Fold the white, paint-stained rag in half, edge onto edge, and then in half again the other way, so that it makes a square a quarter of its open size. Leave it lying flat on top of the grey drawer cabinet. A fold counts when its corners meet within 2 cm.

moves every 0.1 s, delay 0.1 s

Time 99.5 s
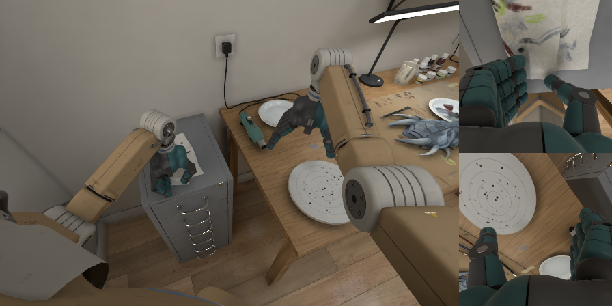C549 R558629372500600500410500543156t500404681i543593684m514593684r486593684l457593684e557574290 L449666362498600499597502525034t500531680i543472683m514472683r486472683l457472683e409614292

Lt500495499
L500500498t500498500i500501500m500501500r500501500l500501500
L500500498500500499500t500501501
hold
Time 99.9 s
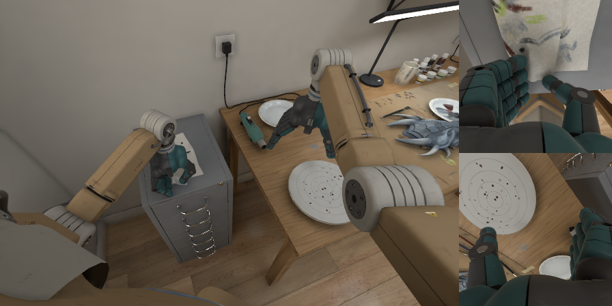C549 R558629372500600500410500543156t500404681i543593684m514593684r486593684l457593684e557574289 L449666362499600499597501525028t500527679i543474683m514474683r486474683l457474683e408613292

L499501498t500502501
L500501498501500500500t500502501i500500501m500500501r500500501l500500501
Lt500503501
hold
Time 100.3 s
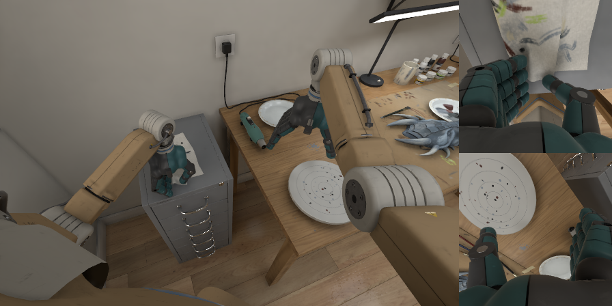C549 R558629372500600500410500543156t500404681i543593684m514593684r486593684l457593684e557574290 L449666363499600500597501525028t500528679i543474683m514475683r486474683l457474683e408614292

Lt500502501
hold
hold
L500501498499500500500
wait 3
